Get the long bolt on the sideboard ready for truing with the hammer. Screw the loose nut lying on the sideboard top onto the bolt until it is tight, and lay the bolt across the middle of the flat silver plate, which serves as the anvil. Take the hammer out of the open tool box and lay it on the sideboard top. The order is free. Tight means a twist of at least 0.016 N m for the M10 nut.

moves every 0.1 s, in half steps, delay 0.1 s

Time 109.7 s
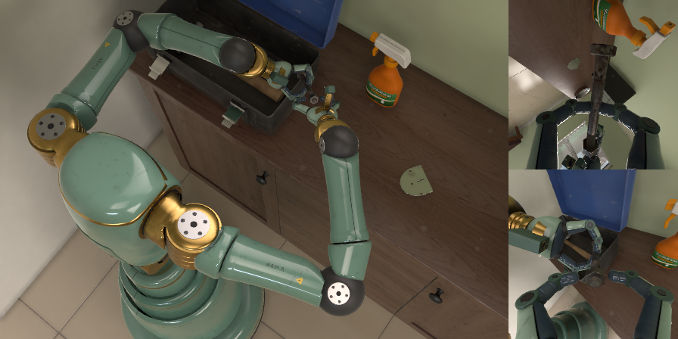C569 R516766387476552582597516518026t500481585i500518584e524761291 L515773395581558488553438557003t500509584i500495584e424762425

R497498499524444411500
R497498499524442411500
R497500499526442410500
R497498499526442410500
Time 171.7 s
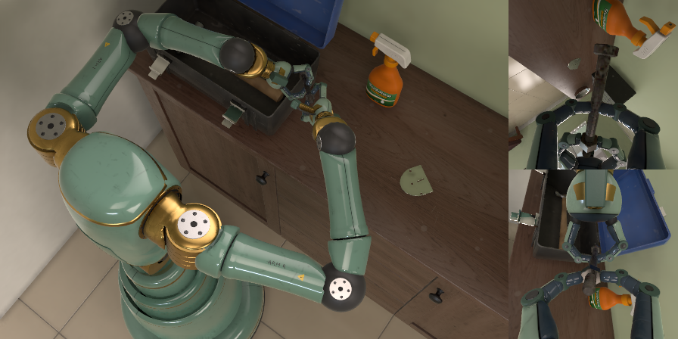C569 R515767389477553582555438556013t500486585i500510584e525762293 L515773395581558488553437557003t500509584i500495584e424762425

R496498500476556589500
R496498500476556589500
R496500500473556588500
R496498500473556588500t500508495
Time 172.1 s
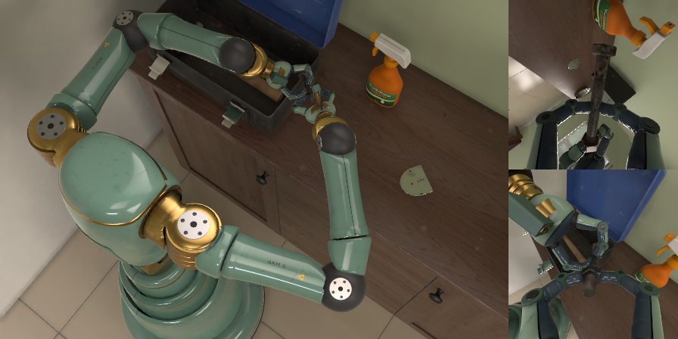C569 R515767389477552582596500527012t500486585i500509584e525762293 L515773395581558488553437557003t500509584i500495584e424762425

R497498499476558589500
R497498499476558589500
R496498497475558587500
R496498500475558587500
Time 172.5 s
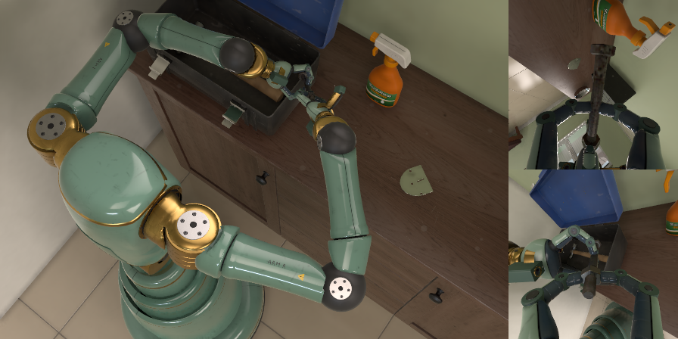C569 R515767389477553582576562482012t500487584i500510584e525762293 L515773395581558488553437557003t500509584i500495584e424762425

R496498500477552582500t500506497i500492497e503490501
R497498499486532551500t500502499i500497499
R497496499495512518500t500499500i500501500
Rt500497500i500503500
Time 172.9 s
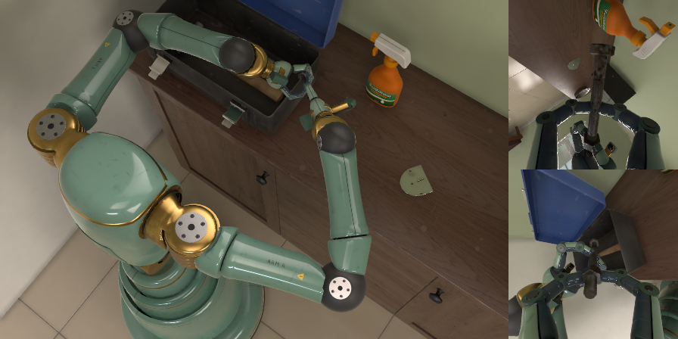C569 R515767389477553582531584455013t500486585i500510585e525760293 L515773395581558488553438557003t500509584i500495584e424762425

Rt500495500i500504499
R497498499500500500500t500494500i500508500
Rt500497500i500506500
hold
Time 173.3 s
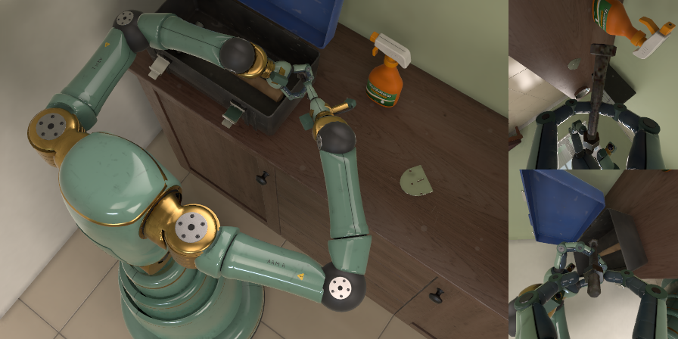C569 R515767389477553582530584454025t500481585i500516585e525760293 L515773395581558488553438557003t500509584i500495584e424762425

Rt500501500
R496498500504496494500
R496498500512478464500
R497498499520456429500
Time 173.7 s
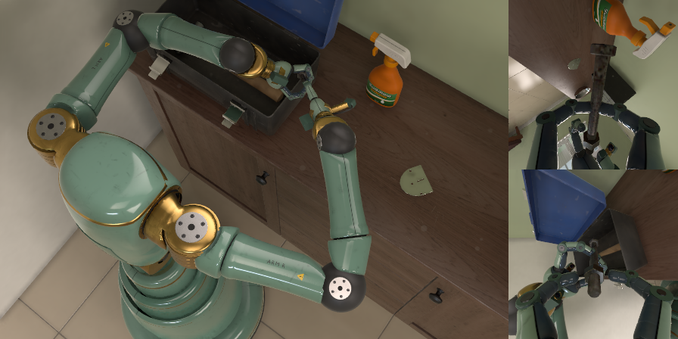C569 R515767389477552582536583457027t500481585i500519585e525760293 L515773395581558488553438557003t500509584i500495584e424762425

R497498499524446414500
R497500499525444413500
R497498499525444413500
R497498499524444411500
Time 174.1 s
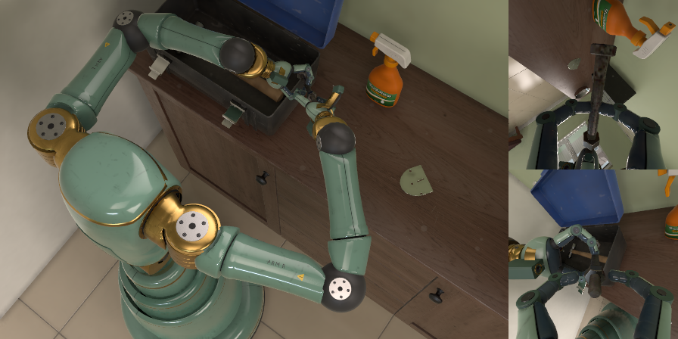C569 R515767389477552582589546496026t500481585i500519585e525761293 L515773395581558488553438557003t500509584i500495584e424762425

R496498500524442411500
R496498500524442411500
R497498499524444411500
R497500499525444413500
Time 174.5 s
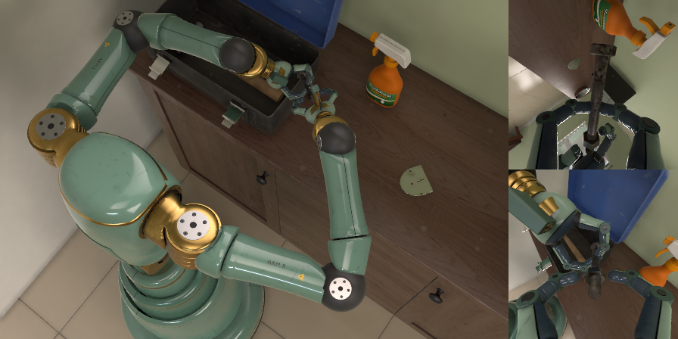C569 R515767389477553582590479539026t500481585i500519585e525762293 L515773395581558488553438557003t500509584i500495584e424762425

R496498500525444413500
R496498500524444411500
R497498499524444411500
R497498499524444411500
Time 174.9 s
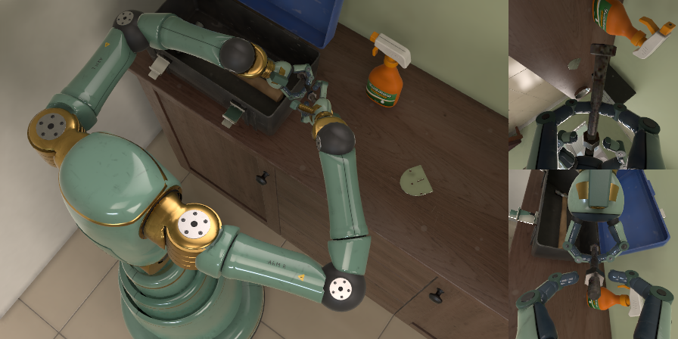C569 R515767389477553582535426557026t500481585i500519585e525762293 L515773395581558488553438557003t500509584i500495584e424762425

R497498499524444411500
R496498500524442411500
R496498500524442411500e502498504
R497498499525444413500
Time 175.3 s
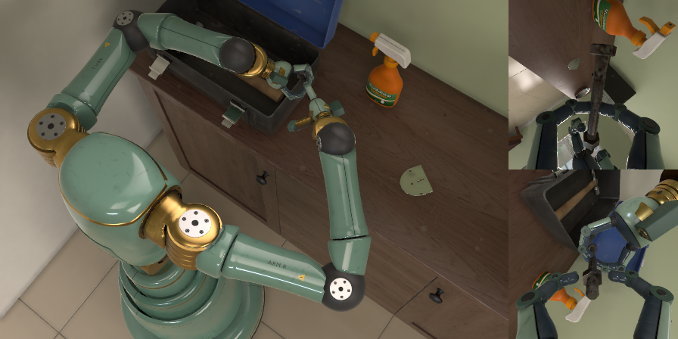C569 R515767389477552582458419540026t500481585i500519585e525763293 L515773395581558488553438557003t500509584i500495584e424762425

R497498499525444413500
R497498499524444411500
R496498500524444411500
R496498500524444411500
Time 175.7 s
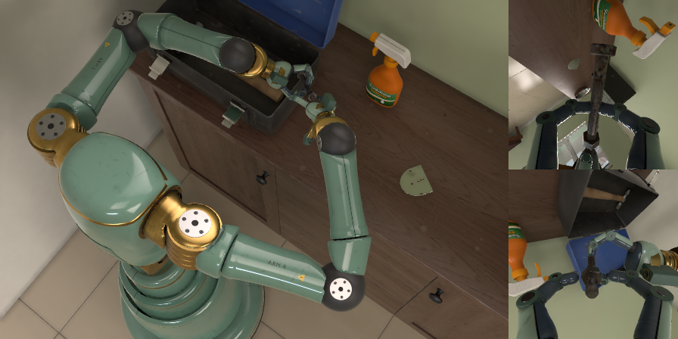C569 R515767389477552582408462498026t500481585i500519585e525763293 L515773395581558488553438557003t500509584i500495584e424762425

R497498499524444411500
R497498499524444411500
R497500499524444411500
R497498499523448418500t500505500i500495500
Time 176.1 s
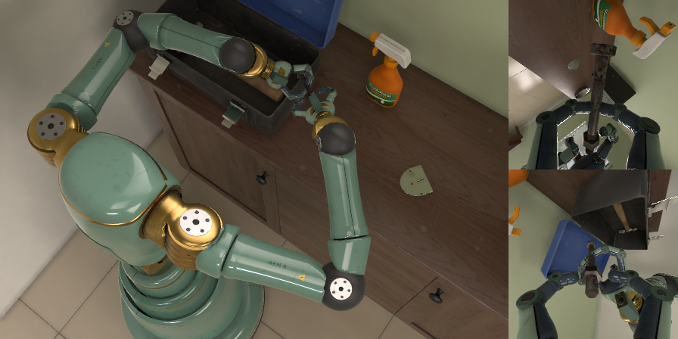C569 R515767389477553582414529458026t500481585i500519585e525764294 L515773395581558488553438557003t500509584i500495584e424762425

R496498500514468449500
R496498500505488482500i500495500
R497498499t500502500i500495500
R497498499498504505500t500502500i500495500
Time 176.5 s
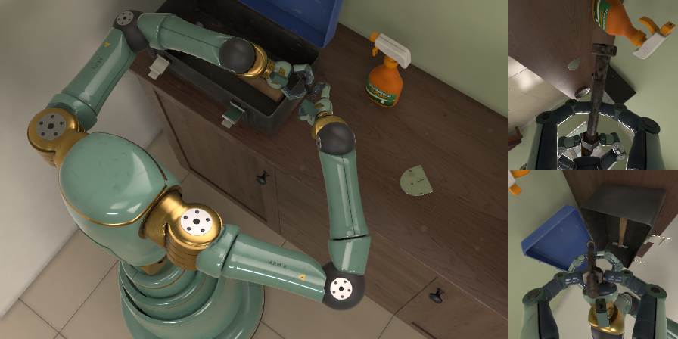C569 R515767389477553582437556446017t500486585i500514585e525765294 L515773395581558488553438557003t500509584i500495584e424762425

R497498499490524536500t500502500i500495500
R496498500482546570500t500499499i500498499e501492502
R497498499476554586500t500502497i500495496
R497498499475556587500t500506496i500491494
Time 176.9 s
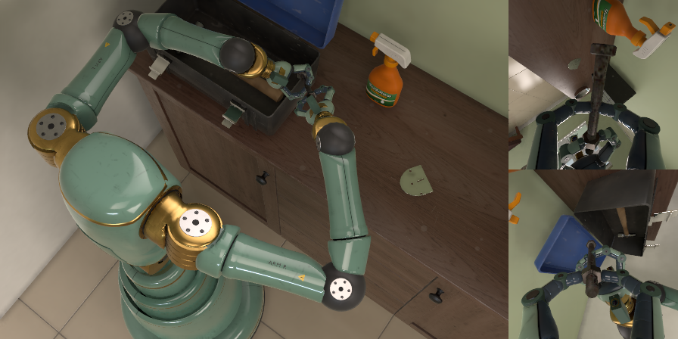C569 R515767389477552582412525460015t500485585i500511585e525764293 L515773395581558488553438557003t500509584i500495584e424762425

R496500500475556587500t500507496
R496498500476556589500t500508496i500490495
R497498499476556589500t500507497
R497498499475556587500
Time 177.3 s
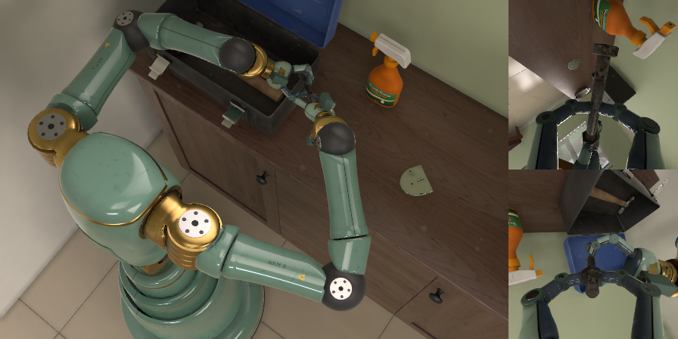C569 R515767389477552582409458501013t500487584i500511584e525763293 L515773395581558488553437557003t500509584i500495584e424762425

R497498499475556587500i500489494
R497498499476556589500
R497498499476556589500
R496500500475556587500
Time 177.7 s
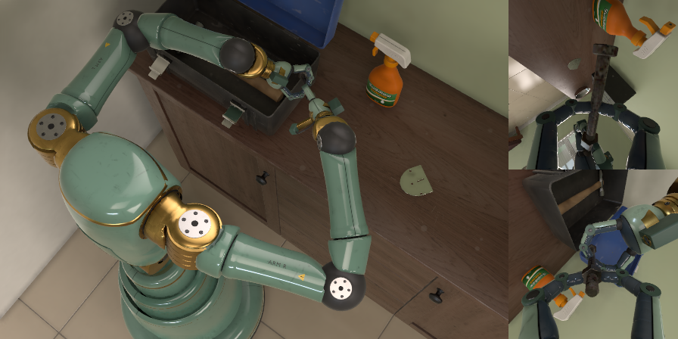C569 R515767389477552582463417542013t500487584i500511584e525763293 L515773395581558488553437557003t500509584i500495584e424762425

R495500498475556587500
R496498497475556587500
R497498499475558587500e501492502
R496498500475558587500
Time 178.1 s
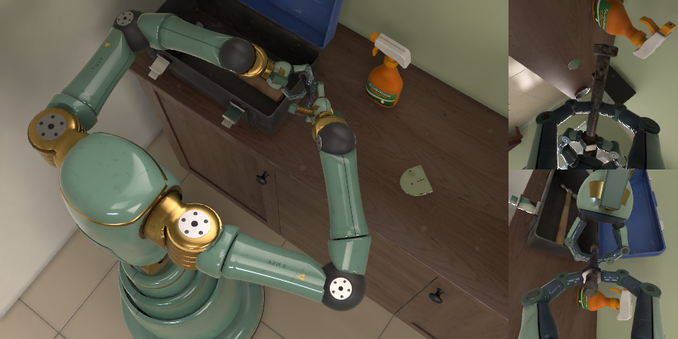C569 R515767389477553582540428557013t500487584i500511584e525763293 L515773395581558488553437557003t500509584i500495584e424762425

R496498500477556588500
R497500499477556588500
R497500499476556589500
R496498500475556587500
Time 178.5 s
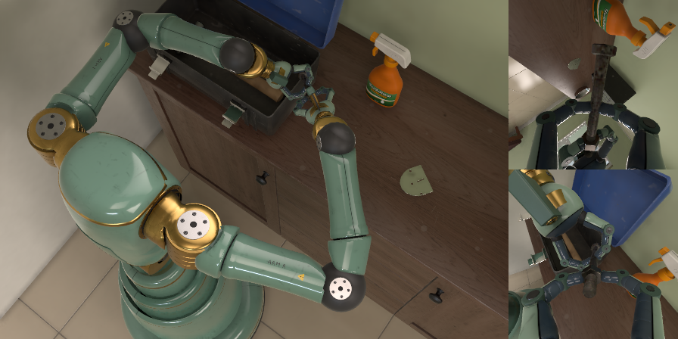C569 R515767389477552582592483536012t500487584i500510584e525762293 L515773395581558488553437557003t500509584i500495584e424762425

R496498500475556587500
R495498498476556589500
R496498497476556589500
R497498499475556587500
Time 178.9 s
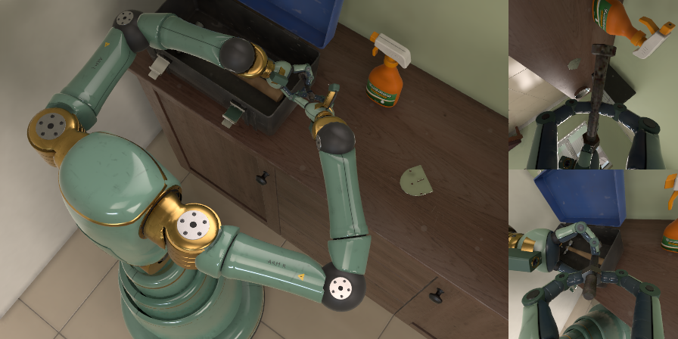C569 R515767389477552582587549493012t500487584i500510584e525762293 L515773395581558488553438557003t500509584i500495584e424762425

R497498499475556587500
R497498499477552582500t500506497i500492497
R497496499486534551500t500502499i500497499
R496496500495512518500t500499500i500501500
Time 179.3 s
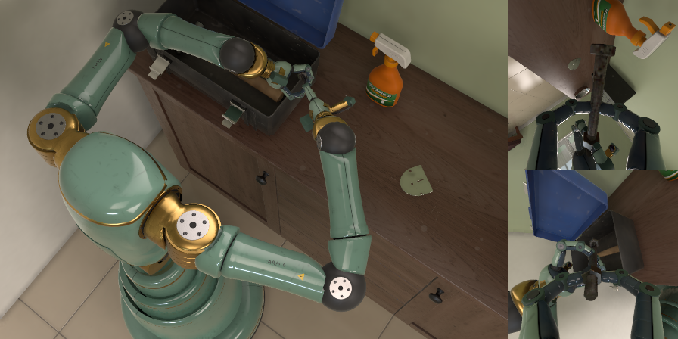C569 R515767389477553582534583456012t500487584i500510584e525761293 L515773395581558488553438557003t500509584i500495584e424762425

R496498500499502503500t500497500i500503500
Rt500495500i500504500
Rt500494500i500507500
Rt500497500
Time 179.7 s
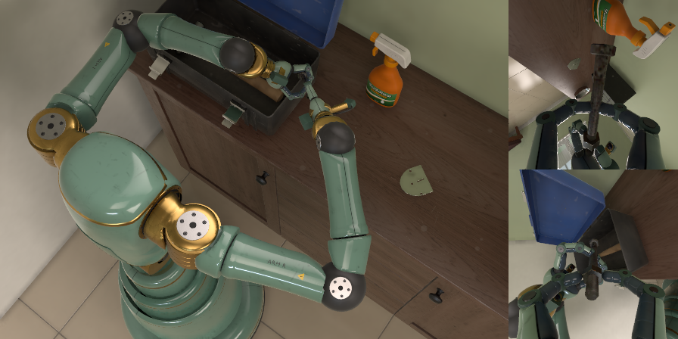C569 R515767389477552582530584455020t500483585i500514585e525761293 L515773395581558488553438557003t500509584i500495584e424762425

Ri500503500
Ri500501500
R497498499502496495500
R497498499510478464500
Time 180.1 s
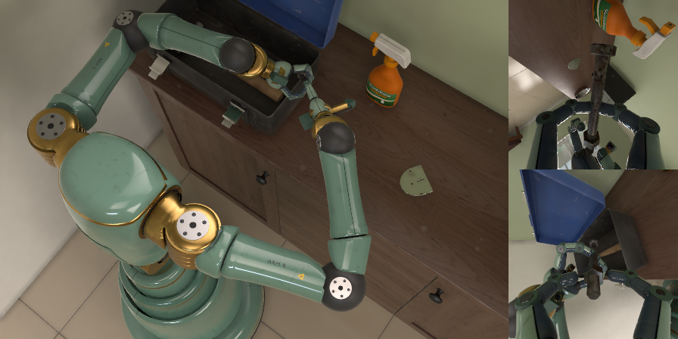C569 R515767389477552582531584455026t500481585i500518585e525761293 L515773395581558488553438557003t500509584i500495584e424762425

R497498499520456431500
R496498500524446416500e502496499
R496498500524444414500
R497498499524444411500
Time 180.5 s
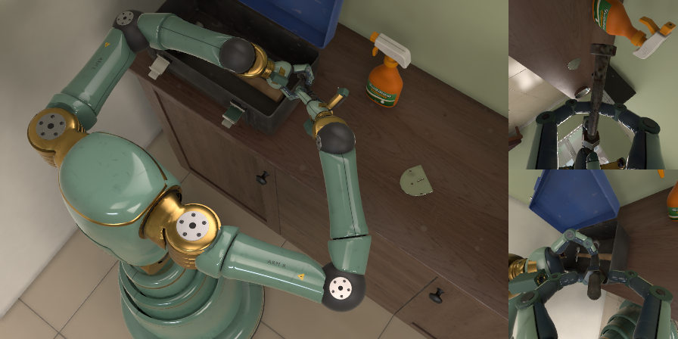C569 R515767389477552582578560484026t500481585i500518585e525761293 L515773395581558488553438557003t500509584i500495584e424762425

R497500499524444411500
R497498499525444413500
R497498499525444413500
R497498499525444413500
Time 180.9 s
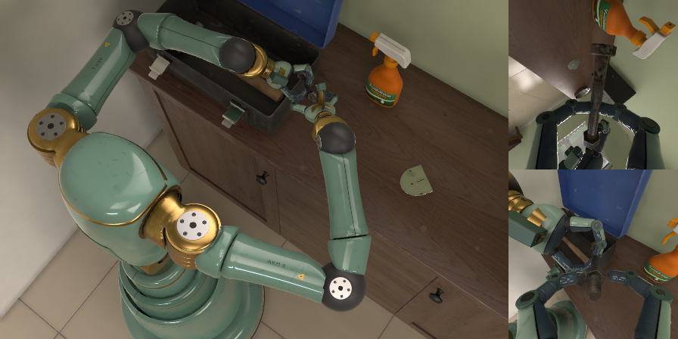C569 R515767389477552582596498528026t500481585i500518585e525761293 L515773395581558488553438557003t500509584i500495584e424762425

R496498500523444412500
R496498500523444412500
R496498500525444413500
R497498499525444413500
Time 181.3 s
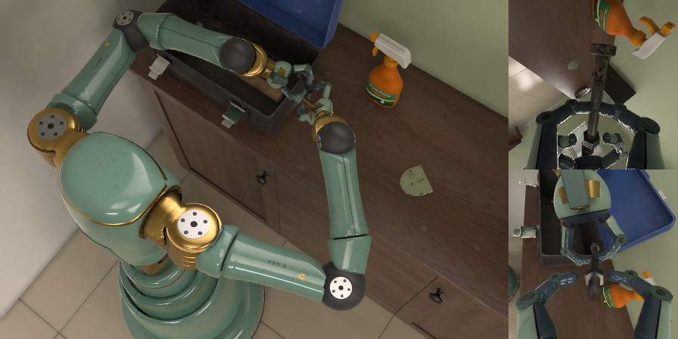C569 R515767389477553582554437556026t500481585i500518585e525762293 L515773395581558488553438557003t500509584i500495584e424762425

R497498499525444413500
R497498499525444413500
R497498499525444413500
R496498500524444411500e502498504
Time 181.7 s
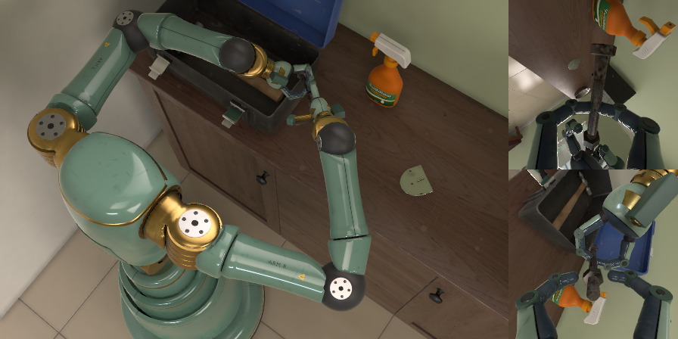C569 R515767389477552582480415549026t500481585i500518585e525763293 L515773395581558488553438557003t500509584i500495584e424762425

R496498500524444411500
R497498499525444413500
R497498499524446414500
R497498499525446413500
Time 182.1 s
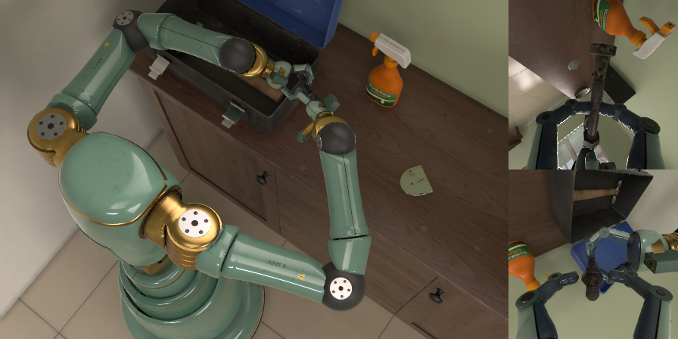C569 R515767389477552582418444512026t500481585i500518585e525763293 L515773395581558488553438557003t500509584i500495584e424762425

R496498500525444413500
R496498500524444411500
R497498499524444411500
R497500499524444414500
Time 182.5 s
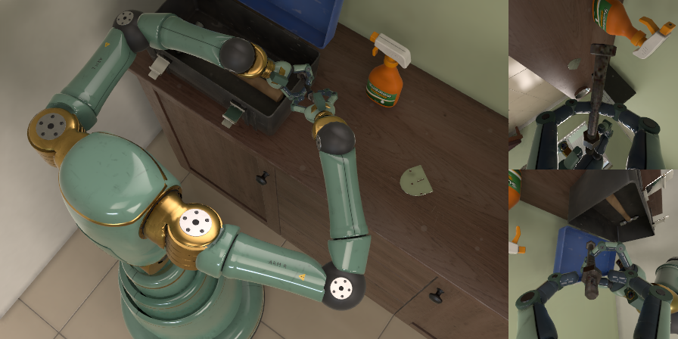C569 R515767389477552582406508468026t500481585i500518585e525764294 L515773395581558488553438557003t500509584i500495584e424762425

R497498499522448419500t500505500i500495500
R497498499516468448500
Rt500505500i500495500
Ri500495500
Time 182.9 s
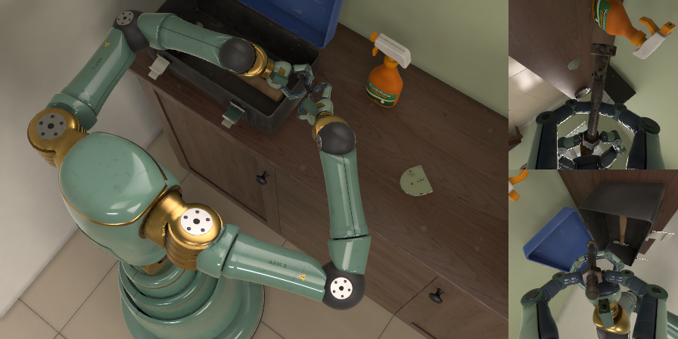C569 R515767389477552582433553447018t500485585i500514585e525765294 L515773395581558488553438557003t500509584i500495584e424762425

R496498500498504505500t500502500i500495500
R496498500488524536500t500497500i500497500
R497498499480544569500t500500498i500496498e501494502
R497498499477554584500t500504497i500493496
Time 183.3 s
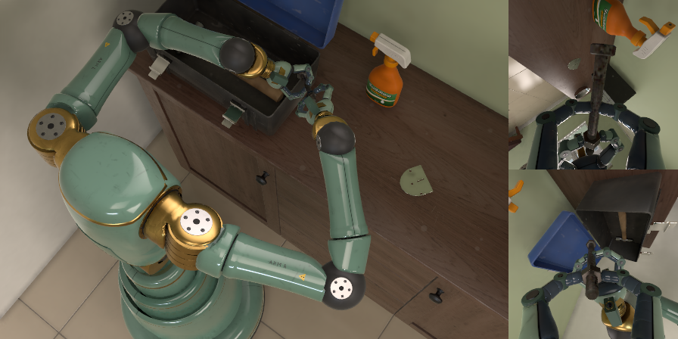C569 R515767389477553582419536454015t500485585i500511585e525765294 L515773395581558488553438557003t500509584i500495584e424762425

R496500500476556586500t500508496i500491494
R496500500475554587500t500507497i500492495
R497498499475554587500t500508497i500490495
R497498499475556587500
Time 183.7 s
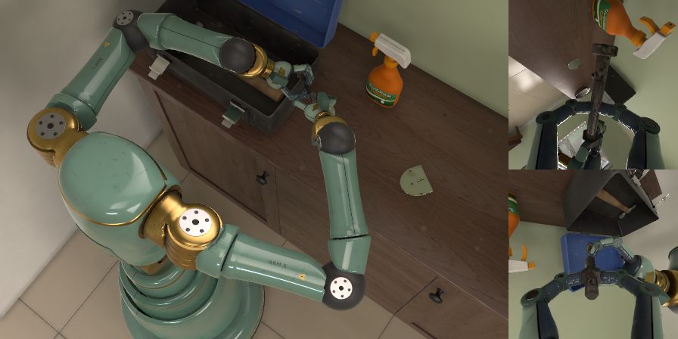C569 R515767389476552582405470492013t500487584i500510584e525764294 L515773395581558488553438557003t500509584i500495584e424762425

R497498499476556586500i500489494
R497498499476556586500
R496498500475556587500
R496500500475554587500
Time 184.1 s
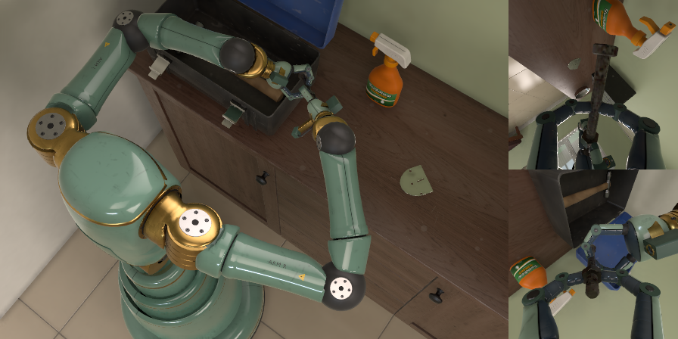C569 R515767389477552582448422535012t500487584i500511585e525763294 L515773395581558488553437557003t500509584i500495584e424762425

R497500499476554586500
R497498499476556586500
R496498500475556587500e502492499
R496500500475554587500
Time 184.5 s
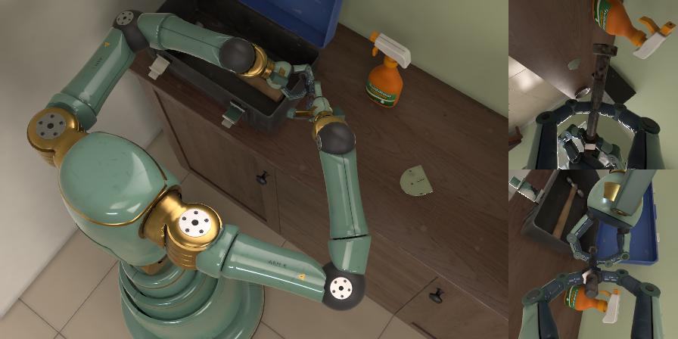C569 R515767390477552582523421557012t500487584i500511585e525763294 L515773395581558488553437557003t500509584i500495584e424762425

R497498499474556585500
R497498499475556587500
R496498500476556586500
R495498498476556586500
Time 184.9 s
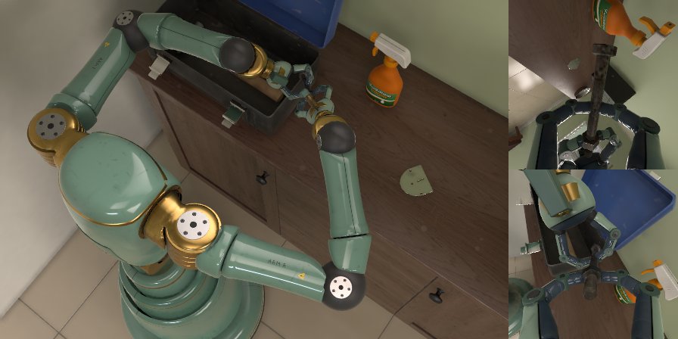C569 R515767390477552582584468544012t500487585i500510584e525762293 L515773395581558488553437557003t500509584i500495584e424762425

R495498498476554586500
R497498499475554587500
R497498499475556587500
R496498500475556587500
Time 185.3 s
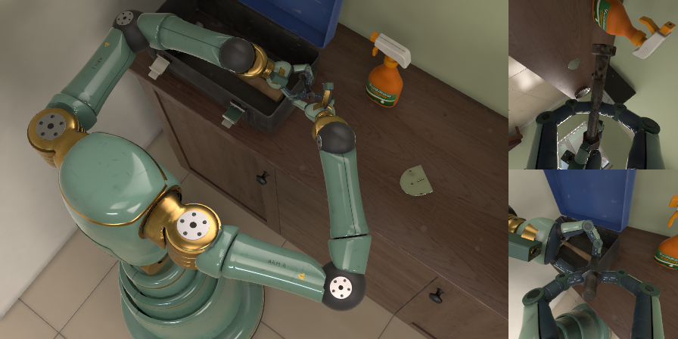C569 R515767390476553582594534505012t500487585i500510584e525762293 L515773395581558488553437557003t500509584i500495584e424762425

R496498500476556586500
R497498499476556586500
R497498499478552579500t500505497i500492496
R497498499486532551500t500502499i500497499
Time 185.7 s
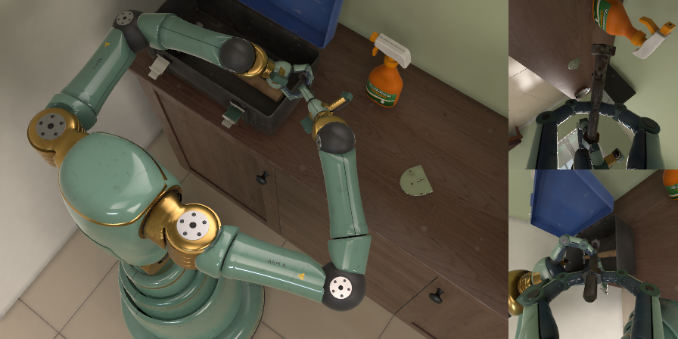C569 R515768390477552582548580463012t500487585i500510584e525761293 L515773395581558488553438557003t500509584i500495584e424762425

R497498499493512519500t500499500i500501500
R497498499t500497500i500503500
R496498500500500500500t500495500i500504500
Rt500494500i500507500
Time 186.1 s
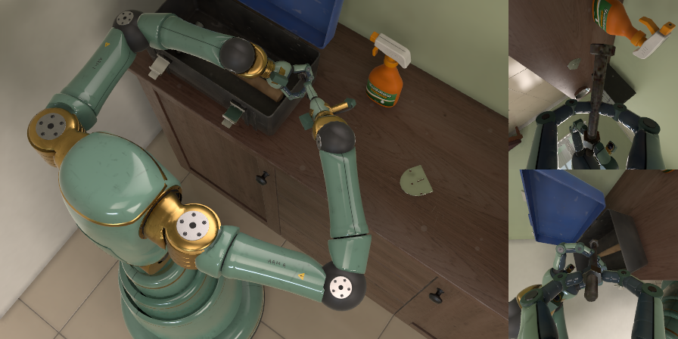C569 R515767390477553582531584455017t500485585i500513585e525761293 L515773395581558488553438557003t500509584i500495584e424762425

Rt500497500
Ri500503500
Ri500501500
R497498499501496493500
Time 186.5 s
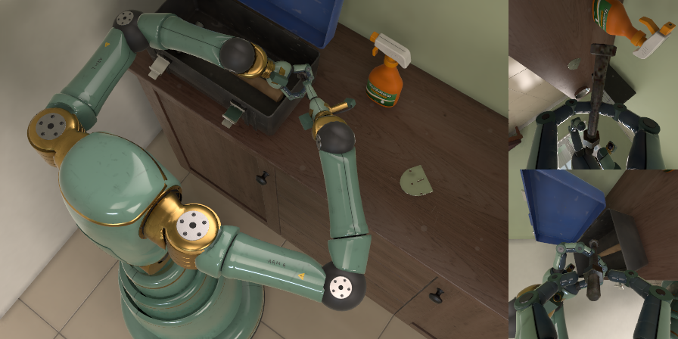C569 R515767390477552582531584455026t500481585i500518585e525761293 L515773395581558488553438557003t500509584i500495584e424762425

R497498499511476462500
R496498500520456431500
R496498500524446416500e502498504
R497498499524444414500
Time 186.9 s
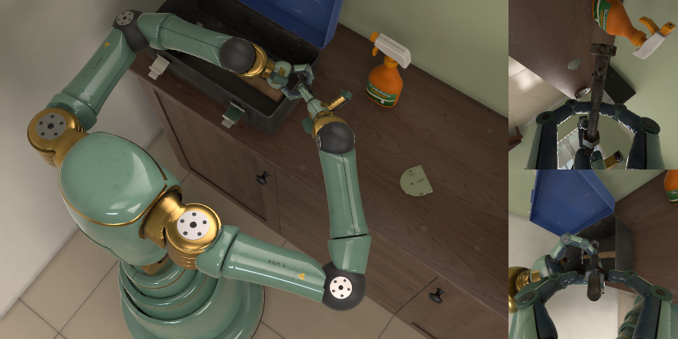C569 R515768390477552582567570474026t500481585i500518585e525762293 L515773395581558488553438557003t500509584i500495584e424762425

R497498499525444413500
R497498499525444413500
R497498499525444413500
R496498500525444413500
